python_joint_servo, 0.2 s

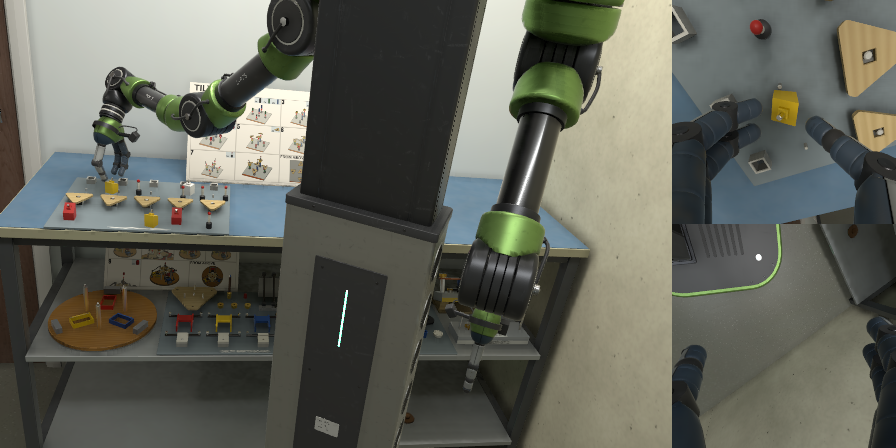R joints 0 -47 123 0 -104 0, 128 -220 758, 21 0 -98, 98 0 21, 126, tips 0 -75 146, 12 74 147, -12 74 147. L joints 71 43 51 -39 -107 -76, 215 814 913, 0 0 -100, -100 -5 0, 36, tips 0 27 146, 12 -26 147, -12 -26 147. Torso joints 653. Base. Camera -948 -214 1509, 86 28 -42, 36 -93 12
right.servo_j([0.002, -0.827, 2.144, -0.002, -1.808, -0.005])
right.gripper.move(0.126)
right.move_thumb(0.000, -0.075, 0.146)
right.move_index(0.012, 0.074, 0.147)
right.move_middle(-0.012, 0.074, 0.147)
left.servo_j([1.239, 0.758, 0.890, -0.675, -1.870, -1.325])
left.gripper.move(0.036)
left.move_thumb(0.000, 0.027, 0.146)
left.move_index(0.012, -0.026, 0.147)
left.move_middle(-0.012, -0.026, 0.147)
torso.move(0.653)
base.move(0.000, 0.000, 0.000)

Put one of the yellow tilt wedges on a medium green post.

right.servo_j([0.003, -0.827, 2.144, -0.002, -1.808, -0.006])
left.servo_j([1.237, 0.765, 0.798, -0.661, -1.802, -1.267])
left.move_index(0.012, -0.025, 0.147)
